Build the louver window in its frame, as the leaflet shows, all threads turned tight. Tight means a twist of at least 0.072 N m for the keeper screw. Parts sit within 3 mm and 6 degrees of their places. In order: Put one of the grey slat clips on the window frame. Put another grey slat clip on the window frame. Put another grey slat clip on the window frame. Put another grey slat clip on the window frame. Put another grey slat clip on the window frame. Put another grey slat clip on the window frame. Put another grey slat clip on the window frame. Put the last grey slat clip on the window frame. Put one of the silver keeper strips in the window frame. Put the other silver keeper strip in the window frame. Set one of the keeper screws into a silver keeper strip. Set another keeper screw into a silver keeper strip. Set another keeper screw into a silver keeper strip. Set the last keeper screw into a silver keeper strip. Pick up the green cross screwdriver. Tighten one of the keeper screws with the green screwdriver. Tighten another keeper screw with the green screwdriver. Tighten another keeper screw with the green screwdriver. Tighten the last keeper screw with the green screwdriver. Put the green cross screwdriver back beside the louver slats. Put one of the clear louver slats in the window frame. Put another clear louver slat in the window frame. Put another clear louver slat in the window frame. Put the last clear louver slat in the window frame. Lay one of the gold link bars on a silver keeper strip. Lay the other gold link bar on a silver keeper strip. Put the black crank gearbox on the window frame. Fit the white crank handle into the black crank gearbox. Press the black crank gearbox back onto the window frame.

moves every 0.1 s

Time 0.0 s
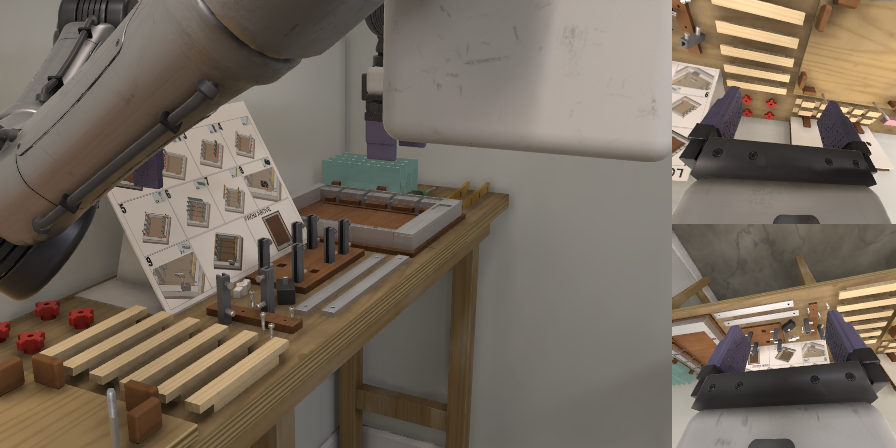C516 R517550508500600500454500411094e592500541 L434554463500600500454500411094e436538387

hold
B500500504
B500500514
B500500527
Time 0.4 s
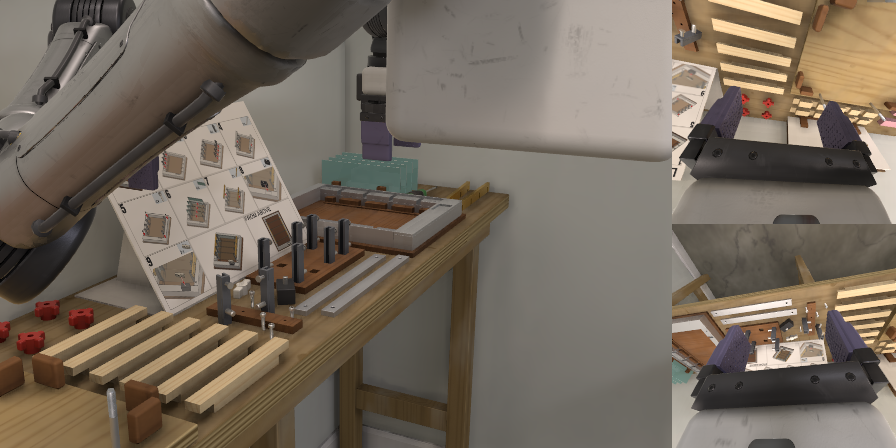C516 R514550507500600500456500410094e589500542 L433554461500600500456500410094e437538386

B500500541
B500500553
B500500563
B500500570
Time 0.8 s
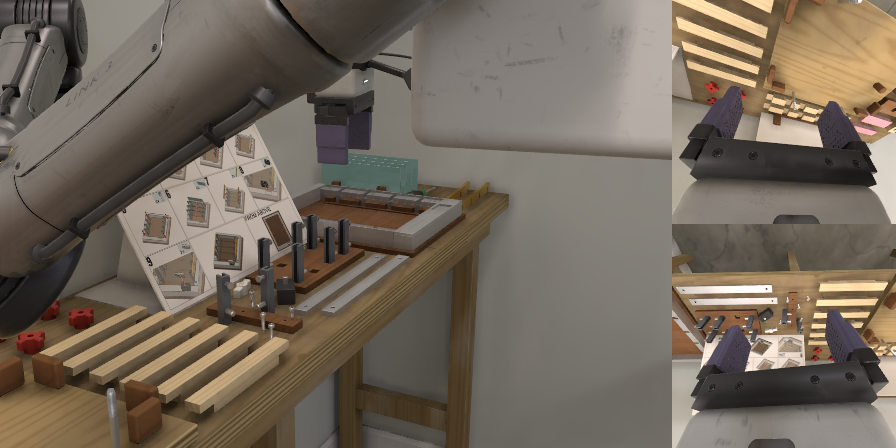C516 R499550503500600500469500405094e567500548 L425554445500600500469500405094e440538371

B500500574
B500500576
B500500575
B500500571
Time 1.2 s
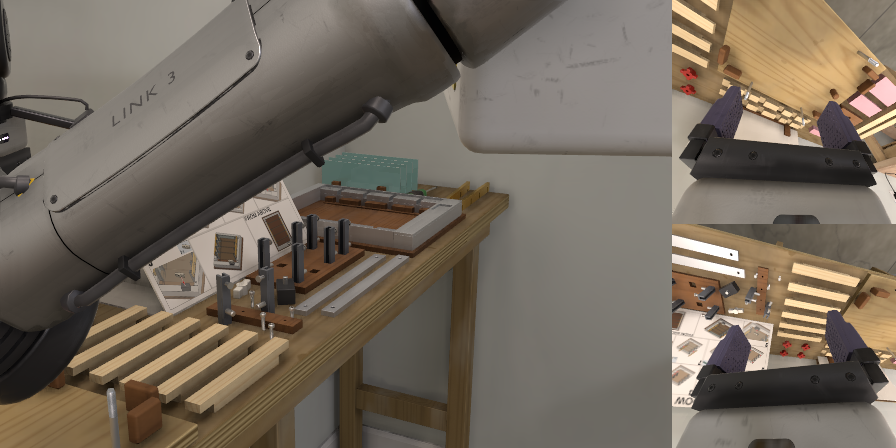C516 R475550489500600500493500400094e534500550 L417554415500600500493500400094e448538349

B500500565
B500500556
B500500545
B500500533
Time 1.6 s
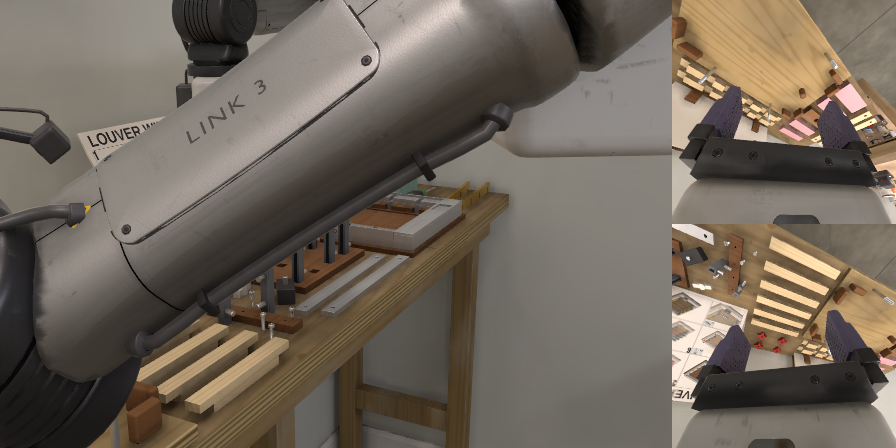C516 R461550478500600500509500400094e508500547 L416554396500600500509500400094e458538334

B500500519
B499499507
B497495500
B493489499
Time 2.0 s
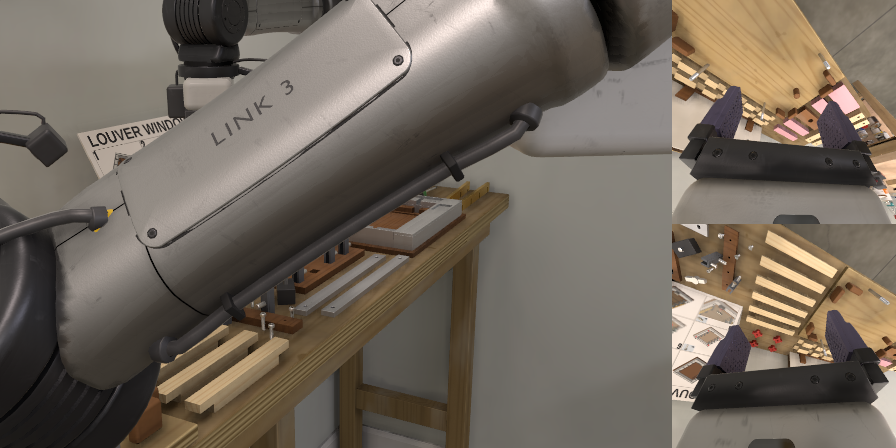C516 R460551477500600500511500401094e503500546 L417554394500600500511500401094e461538332

B487482500
B483475500
B479468500
B475462500
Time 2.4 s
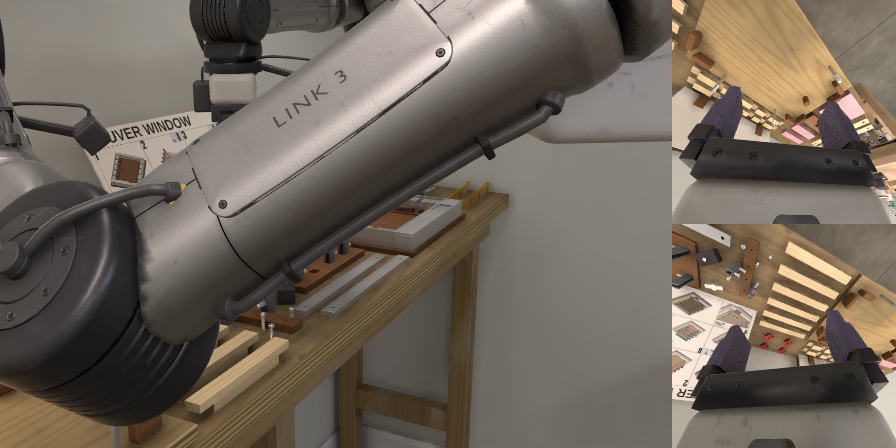C516 R466550490500600500511500401094e509500557 L423554407500600500511500401094e466538343

B471457500
B468453499
B465449499
B463446500
